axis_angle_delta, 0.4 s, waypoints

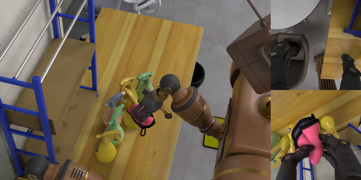R 466 -209 257, 42 3 -91, 34 92 19, 12, tips 0 -12 143, 23 12 145, 0 17 147, -23 12 145. L 699 236 223, 0 0 -100, 0 -100 0, 126, tips 0 76 145, 23 -74 147, 0 -74 147, -23 -74 147. Camera 278 818 1640, 13 -63 -76, -97 -25 4

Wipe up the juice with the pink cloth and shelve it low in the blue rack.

right position: 3.4 -0.5 4.3; rotation: 0.34 -0.61 -0.71 16.3; gripper: 0.0; thumb: 0.0 1.7 -0.8; index: 0.0 -0.7 -0.3; middle: 0.0 -1.4 -0.4; ring: 0.0 -0.7 -0.3
left position: 0.0 0.0 0.0
